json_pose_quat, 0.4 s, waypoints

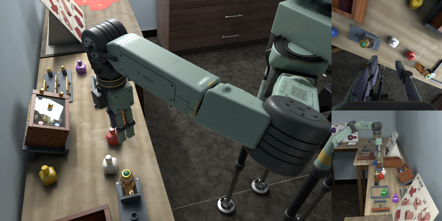R 652 -148 183, 0 0 -100, 13 -99 0, 43. Camera 804 322 699, -38 -62 -69, -85 52 0
{"arm": {"position": [0.652, -0.148, 0.183], "rotation": [0.001, -0.998, -0.067, 0.000], "gripper": 0.043}}

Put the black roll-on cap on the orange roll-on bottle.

{"arm": {"position": [0.628, -0.206, 0.192], "rotation": [0.000, -0.980, -0.200, 0.001]}}
